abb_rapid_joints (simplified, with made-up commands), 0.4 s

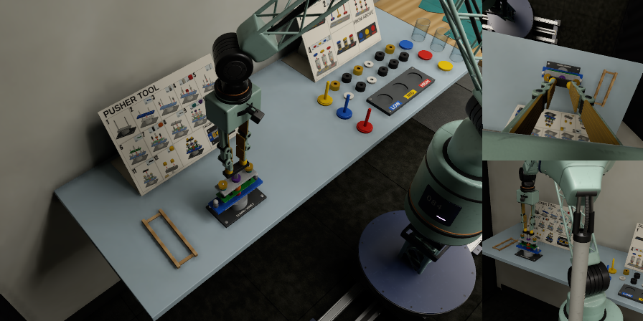R joints 34 30 100 0 51 53, 655 -421 223, 0 0 -100, 100 6 0, 39. Torso joints 105. Base. Camera 1187 209 1197, -42 -48 -77, -75 66 0
MoveAbsJ [34.1,29.8,99.6,0.2,50.6,52.6], v10, fine, tool0;
g_MoveTo 39.3;
Set_torso [105.2];
Set_base [0.0,0.0,0.0];

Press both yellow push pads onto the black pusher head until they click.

MoveAbsJ [34.0,29.8,99.7,0.2,50.7,50.9], v10, fine, tool0;
